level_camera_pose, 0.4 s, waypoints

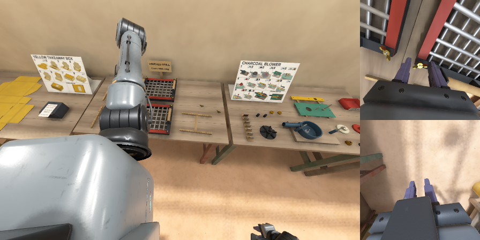R 404 832 -164, 0 100 0, 9 0 -100, 24. L -335 723 616, 0 100 0, 13 0 -99, 44. Base. Head 85 58. Camera 1603, 0 85 53, 100 0 0
R601708209500600500509500400024 L416681404500600500513500401044 B500500500 E500500

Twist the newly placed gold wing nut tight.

L416681404500600500584500446044
